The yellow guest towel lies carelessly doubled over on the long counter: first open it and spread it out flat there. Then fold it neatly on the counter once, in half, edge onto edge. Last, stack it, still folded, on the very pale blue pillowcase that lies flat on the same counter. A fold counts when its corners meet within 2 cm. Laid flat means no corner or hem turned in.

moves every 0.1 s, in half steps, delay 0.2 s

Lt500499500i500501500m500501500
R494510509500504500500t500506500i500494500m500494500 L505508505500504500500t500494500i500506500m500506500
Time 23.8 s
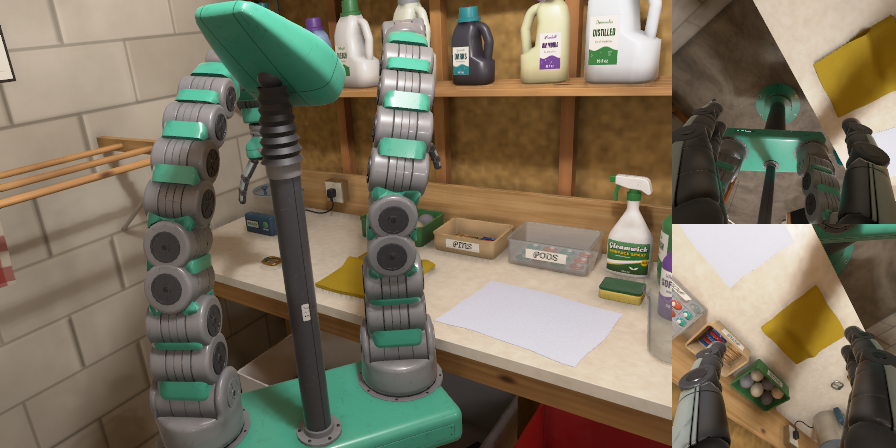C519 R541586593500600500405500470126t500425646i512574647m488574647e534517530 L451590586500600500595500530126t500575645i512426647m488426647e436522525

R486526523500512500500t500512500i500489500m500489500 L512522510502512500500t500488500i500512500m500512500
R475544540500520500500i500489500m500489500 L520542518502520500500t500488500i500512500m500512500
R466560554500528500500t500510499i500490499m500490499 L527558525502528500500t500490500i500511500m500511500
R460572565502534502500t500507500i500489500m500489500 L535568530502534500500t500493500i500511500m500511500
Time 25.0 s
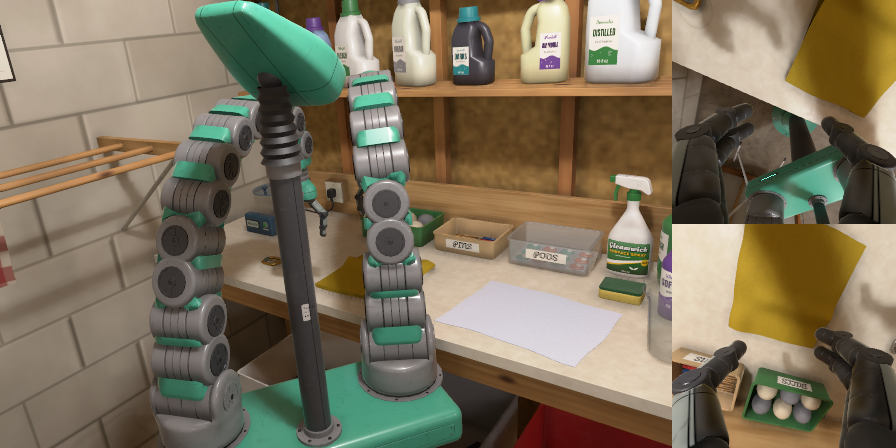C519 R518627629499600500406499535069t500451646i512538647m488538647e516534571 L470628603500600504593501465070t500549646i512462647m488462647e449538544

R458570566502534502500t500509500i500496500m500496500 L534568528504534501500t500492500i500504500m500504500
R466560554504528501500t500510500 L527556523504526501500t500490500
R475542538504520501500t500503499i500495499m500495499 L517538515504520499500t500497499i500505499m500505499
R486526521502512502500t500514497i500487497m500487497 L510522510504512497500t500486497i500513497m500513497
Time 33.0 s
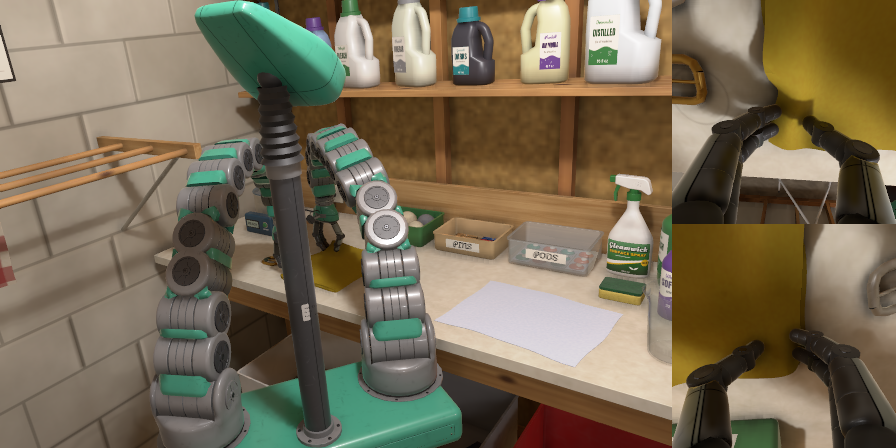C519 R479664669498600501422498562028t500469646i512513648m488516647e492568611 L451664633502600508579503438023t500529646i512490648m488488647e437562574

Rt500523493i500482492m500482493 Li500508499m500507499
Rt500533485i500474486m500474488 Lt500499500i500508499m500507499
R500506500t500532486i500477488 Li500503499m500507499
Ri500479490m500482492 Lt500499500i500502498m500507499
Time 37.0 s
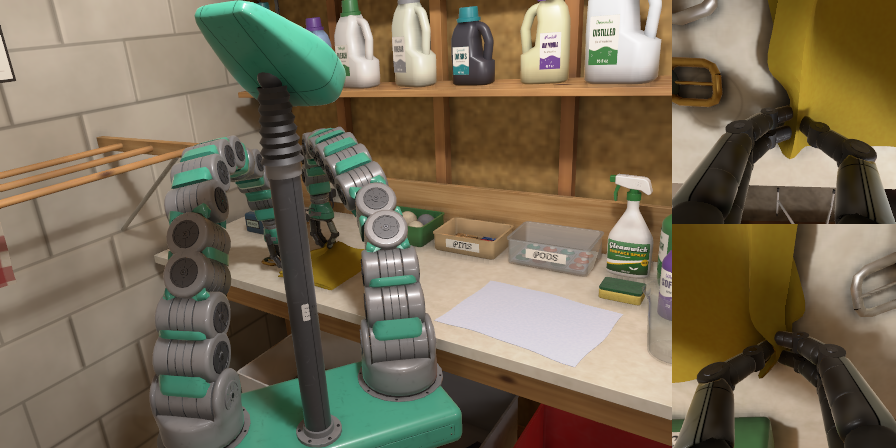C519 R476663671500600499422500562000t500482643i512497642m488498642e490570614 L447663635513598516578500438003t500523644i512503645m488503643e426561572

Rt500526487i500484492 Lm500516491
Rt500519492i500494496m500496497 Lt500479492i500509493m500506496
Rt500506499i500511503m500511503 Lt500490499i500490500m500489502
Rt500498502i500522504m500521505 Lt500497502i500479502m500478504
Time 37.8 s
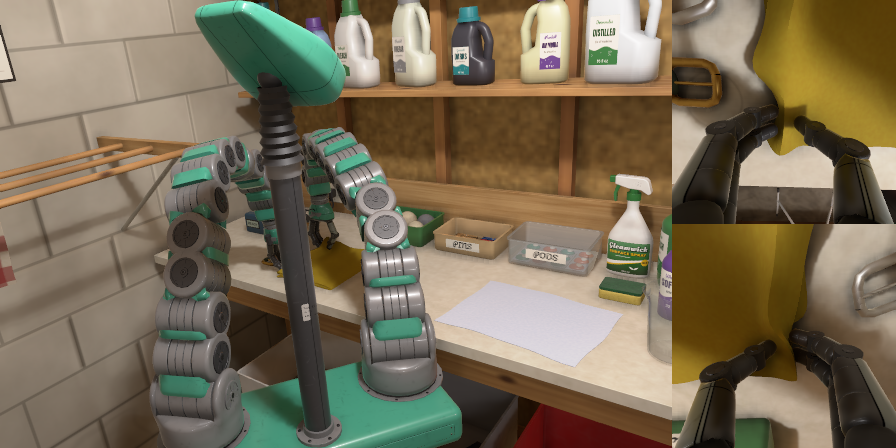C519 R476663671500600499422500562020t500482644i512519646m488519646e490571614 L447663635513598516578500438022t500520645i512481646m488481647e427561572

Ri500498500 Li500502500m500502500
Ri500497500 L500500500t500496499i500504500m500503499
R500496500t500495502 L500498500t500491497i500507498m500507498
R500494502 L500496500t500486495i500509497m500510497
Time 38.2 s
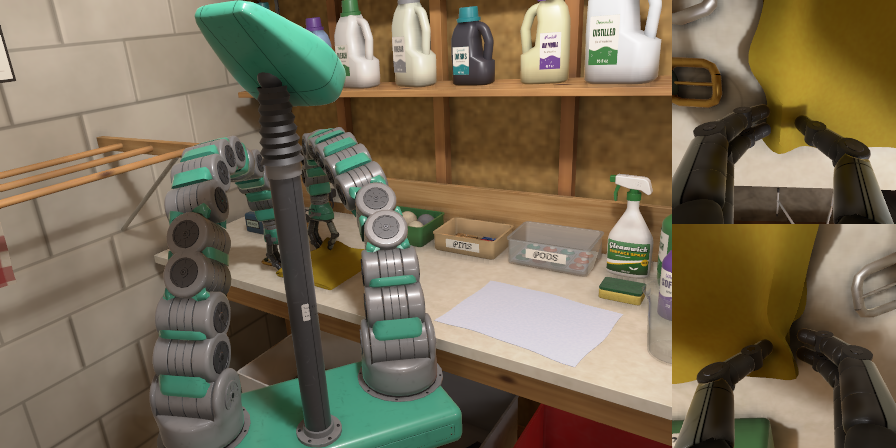C519 R476663671500600499422500562025t500479645i512522647m488521646e490571614 L447663635513598516578500438025t500520645i512478646m488479647e427561572

R500494502i500499500 L500496502t500491497i500507498m500507498
R500496500 L500496502t500496499i500503500m500503500
R500496500t500499500 L500496500t500500501i500501501m500500501
Lt500500501i500500501
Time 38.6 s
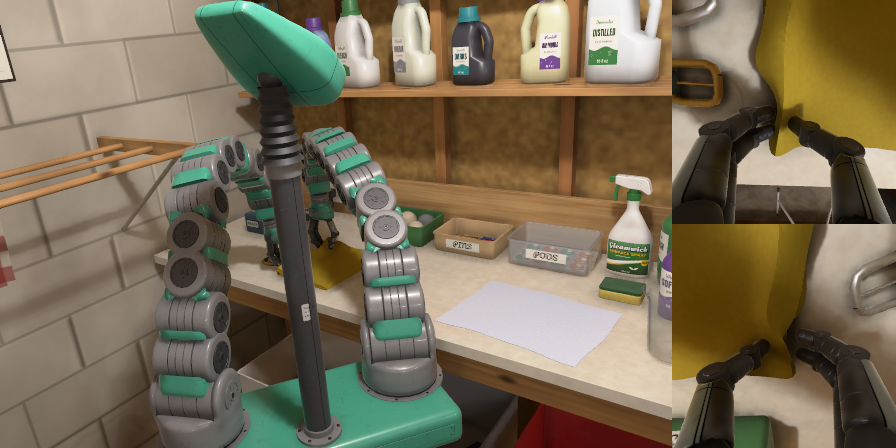C519 R476662671500600500422500562027t500476647i512520647m488521646e490570614 L447662635513598516578500438012t500513643i512483645m488484645e427561572

Rt500501499 L500498500t500500501m500500501
hold
Rt500502499
hold
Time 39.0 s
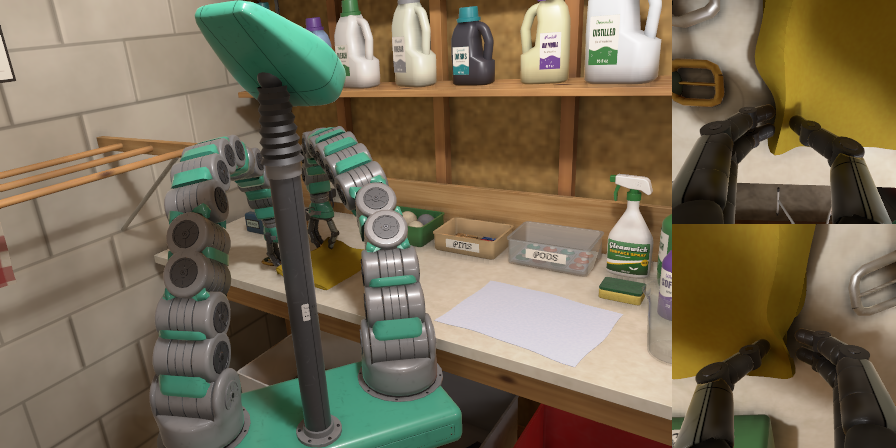C519 R476662671500600500422500562027t500476646i512520647m488521646e490570614 L447662635513598516578500438015t500514645i512482646m488483646e427560571

R500498500t500502500 L500498500
R498490500 L500492500t500500501
R498486502t500501500 L500488500
R498492502 L500490500
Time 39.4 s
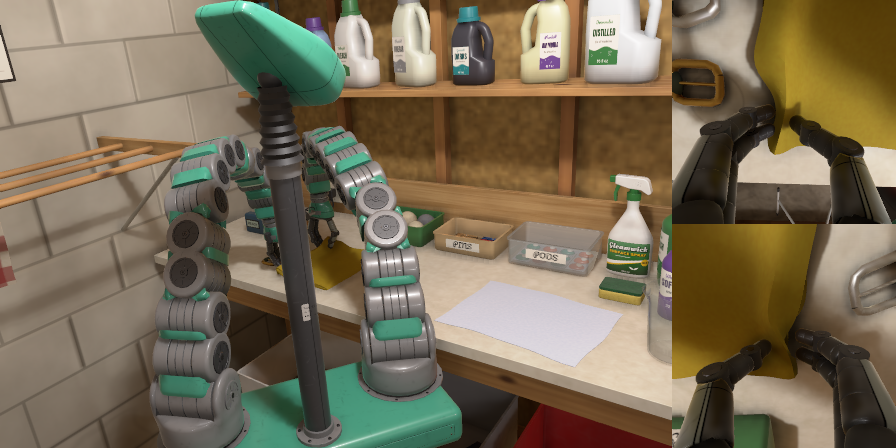C519 R476661672500600500422500562025t500478646i512520647m488521646e490569614 L447661635513598516578500438015t500515645i512482646m488483646e427560571

R500498500 Lt500499499i500501500
hold
hold
hold
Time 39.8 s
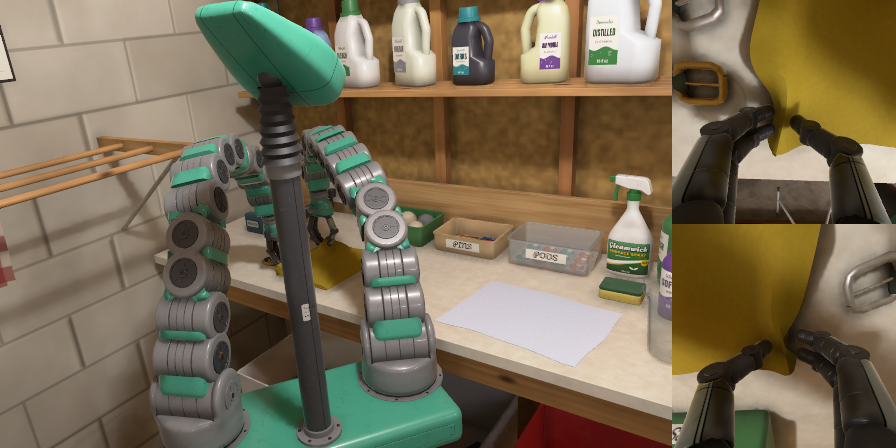C519 R476660672500600500422500562024t500479646i512520647m488521646e490569614 L447660635513598516578500438015t500515646i512482646m488483646e427559571

hold
hold
Lt500503500i500498500m500498500
Lt500507500i500496500m500496500
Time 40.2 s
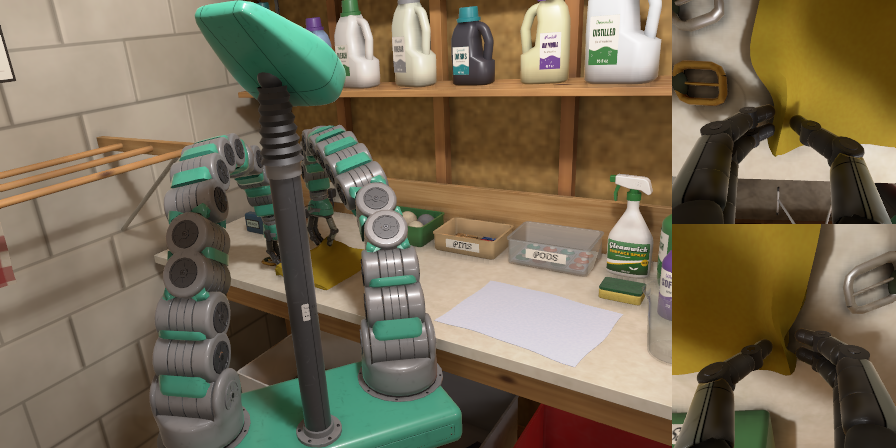C519 R476660672500600500422500562024t500479646i512520647m488521646e490569614 L447660635513598516578500438015t500515645i512482646m488483646e427559571

Lt500508500m500495500
hold
hold
hold
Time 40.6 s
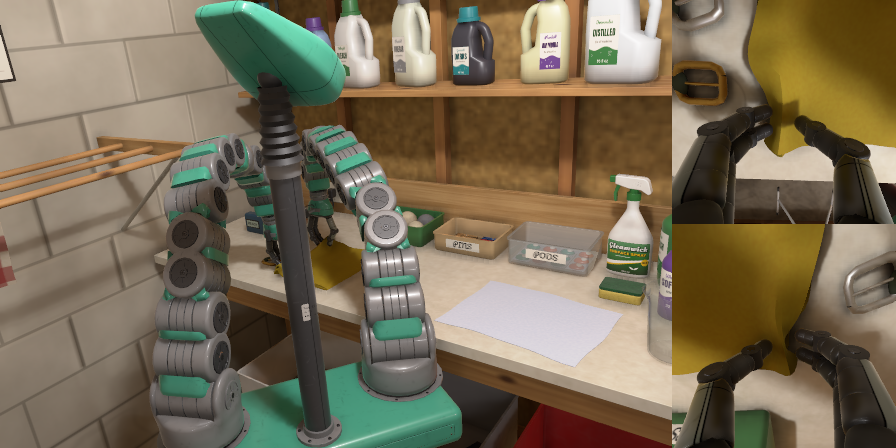C519 R476660672500600500422500562024t500479646i512520647m488521646e490569614 L447660635513598516578500438026t500522645i512479646m488479647e427559571

hold
hold
R498496500 L500496500
R498494500 L500494500
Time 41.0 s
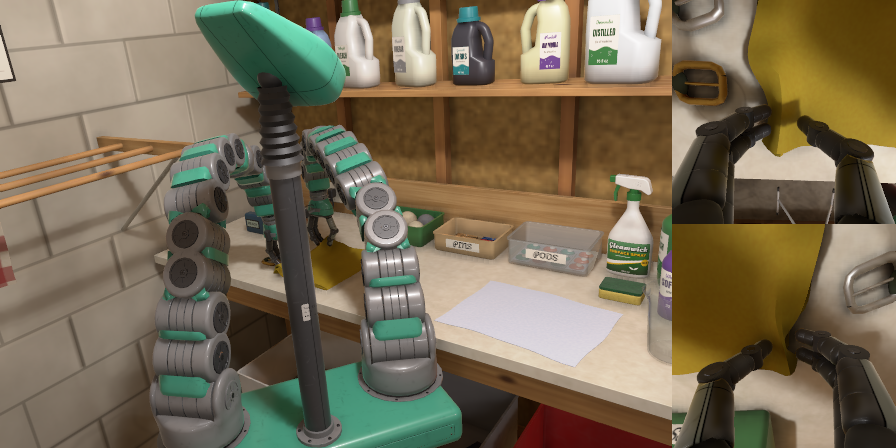C519 R476660672500600500422500562024t500479646i512520647m488521646e490569614 L447660635513598516578500438028t500523645i512478646m488478647e427559571

R498494502 L500494500
hold
hold
R500500498 L500500500
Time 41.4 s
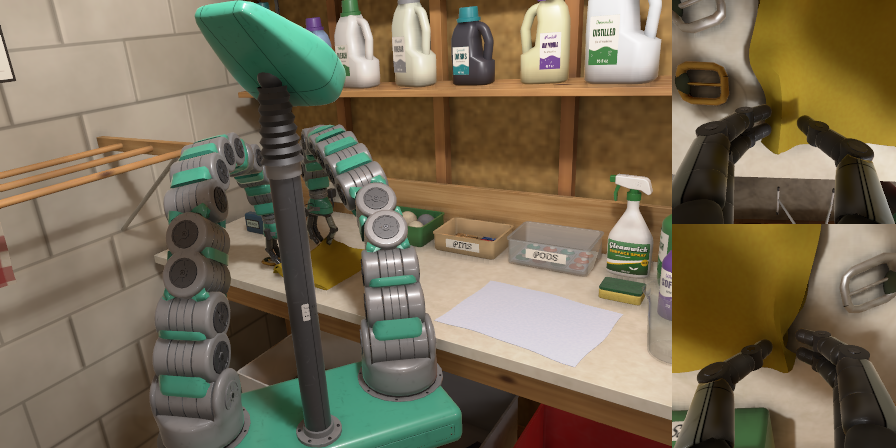C519 R475659672500600500422500562024t500479646i512520647m488521646e490569614 L447659635513598516578500438028t500523645i512478646m488478647e427559571

hold
hold
Rt500505500i500495500m500495500 L498500500t500495500i500504500m500505500
R498502502 L496502503
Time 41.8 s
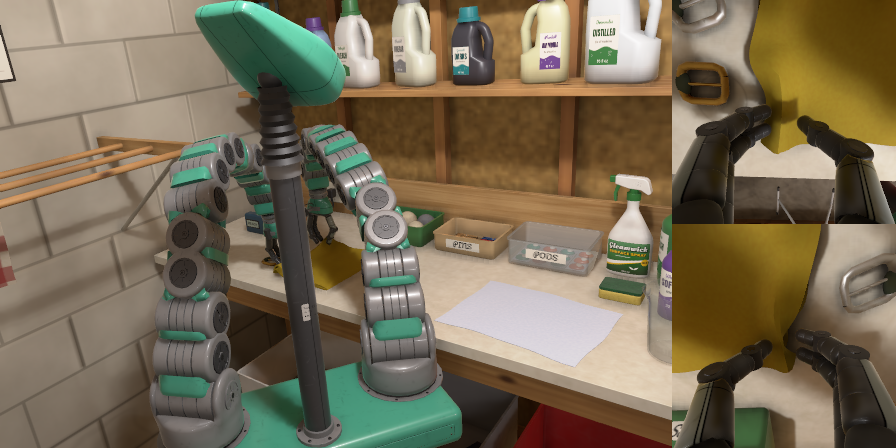C519 R475659672500600500422500562024t500479646i512520647m488521646e490569614 L447659635513598516578500438028t500523645i512478646m488478647e427559571

Rt500505500i500495500 L496502503i500504500m500505500
Rt500505500i500495500m500495500 L496502503t500496500i500504500m500505500
R498500500t500505500i500495500m500495500 Lt500496500i500504500m500505500
Rt500505500i500495500 Lt500496500i500504500m500505500
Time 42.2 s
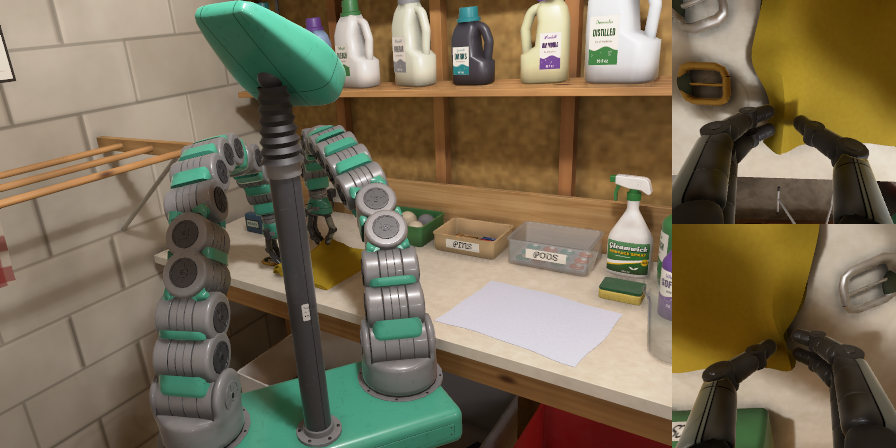C519 R475659672500600500422500562014t500484646i512515647m488516646e490569614 L447659636513598516578500438018t500518645i512483646m488483647e426559571

Rt500505500i500495500m500495500 Lt500496500i500504500m500505500
Rt500506500i500495500m500495500 L498500500t500496500i500504500m500505500
Rt500506500i500494500m500495500 Lt500495500i500504500m500505500
Rt500507499i500494499m500495500 L500500500t500495500i500505500m500506500
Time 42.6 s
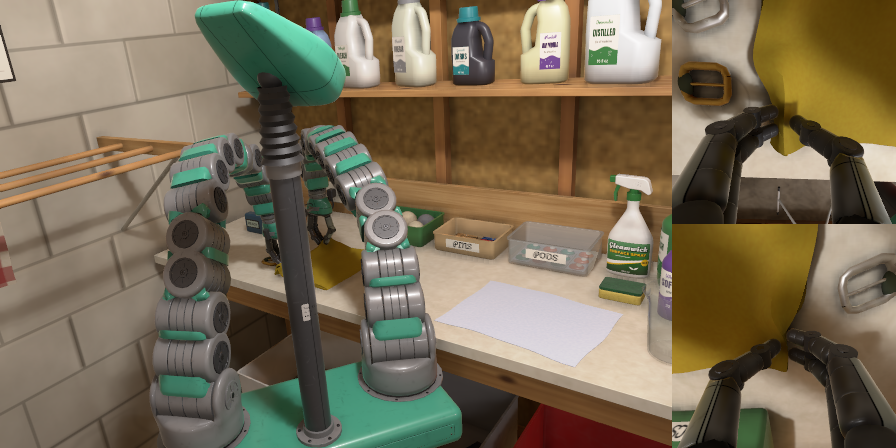C519 R475659672500600500422500562004t500489646i512510647m488511647e490569614 L446659636513598516578500438010t500514645i512487646m488488647e426559571

Rt500503499i500493499m500494500 Lt500494500i500505500m500507499
Ri500492498m500493499 Lt500496500i500506500m500508499
Ri500497499m500492499 Lt500498499i500507499m500509498
Rt500506497i500496498m500497498 Li500508499m500504498
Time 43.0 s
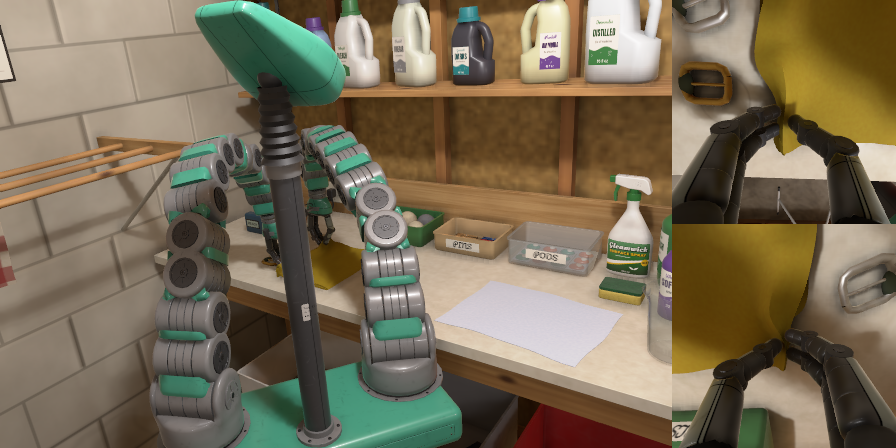C519 R475659672500600500422500562002t500489647i512508648m488508648e490569614 L446659636513598516578500438006t500513647i512489648m488490649e426559571

Rt500518492i500488494m500489494 Lt500498498i500508499
Rt500529484i500478489m500480489 Li500508499
Rt500536477i500472485m500474485 Lt500491497i500507497m500508497
Ri500472484 Lt500478490i500516491m500517492
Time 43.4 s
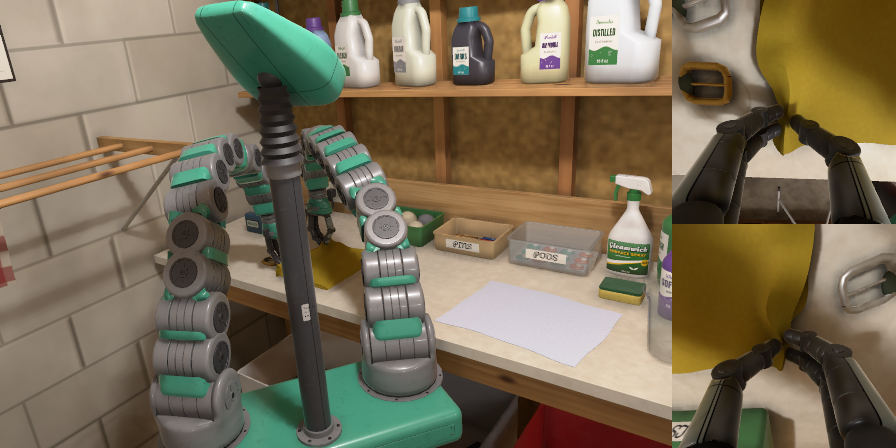C519 R475659672500600500422500562001t500489647i512508648m488506647e490569614 L446659636513598516578500438006t500515647i512493649m488491648e426559571

Lt500468482i500523486m500525487
Lt500465478i500527484m500528484
Li500526485
Lt500467479
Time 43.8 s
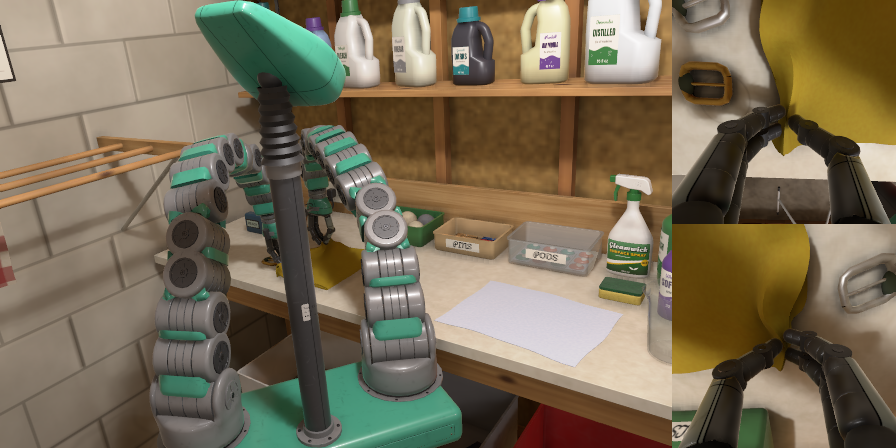C519 R475659672500600500422500562000t500490647i512507647m488506647e490569614 L446659636513598516578500438003t500513646i512494647m488493647e426559571

hold
R505488497 L505488497
R511472492 L511472492
R516466487 L516466487
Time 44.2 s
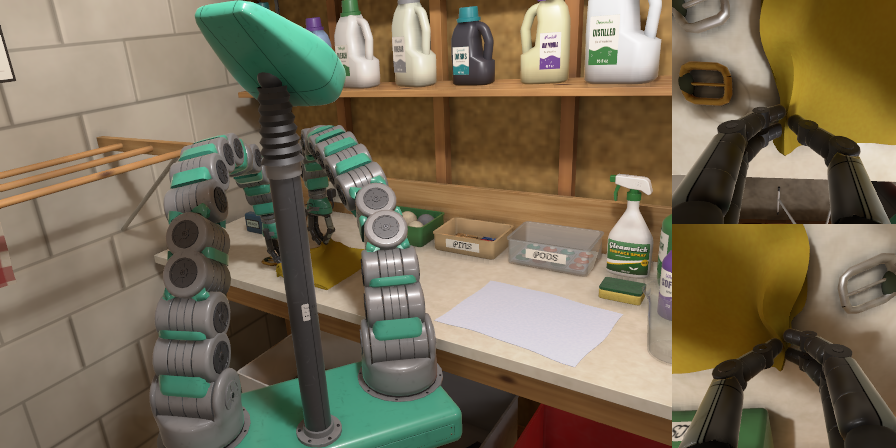C519 R475658672500600500422500562000t500490647i512507647m488506647e490569614 L447658636513598516578500438002t500513646i512494647m488493647e426558571

R519468484 L519468484
R514480489 L516478489
hold
hold
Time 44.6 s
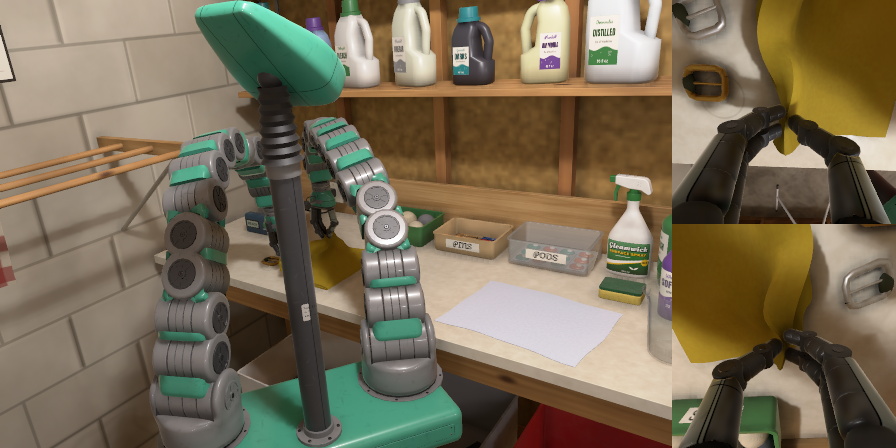C519 R479652669500600500422500562000t500490647i512507647m488506647e492563610 L450652633513598516578500438002t500513646i512494647m488493647e429554567

hold
hold
R511490492 L509490494
R521480483 L519480484
